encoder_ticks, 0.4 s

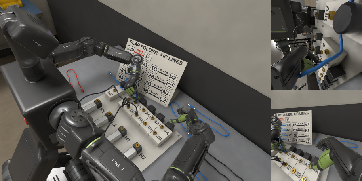R joints 62 82 -66 95 130 -48 -2, 467 -333 159, -11 67 -73, 99 17 1, 60, tips 15 10 125, 21 84 125, 4 85 125, -12 85 122, -28 87 110. L joints 80 12 -95 63 -36 81 20, 433 -82 85, -4 -76 -65, 100 -5 1, 0, tips 12 -38 124, 17 -52 125, 7 -45 62, -10 -42 56, -22 -42 51. Torso joints 407. Base. Camera -28 -564 826, 48 51 -71, 76 -64 6
2750,2983,1293,3127,3528,1500,2027,60,15,10,125,21,84,125,4,85,125,-12,85,122,-28,87,110,2963,2183,963,2760,1640,2970,2275,0,12,-38,124,17,-52,125,7,-45,62,-10,-42,56,-22,-42,51,407,0,0,2048

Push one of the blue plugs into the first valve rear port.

2751,2982,1293,3126,3527,1499,2029,60,15,10,125,21,84,125,4,85,125,-12,85,122,-28,87,110,2959,2183,958,2758,1632,2969,2276,0,18,-67,111,22,-24,111,7,-45,62,-10,-42,56,-21,-42,51,407,0,0,2048
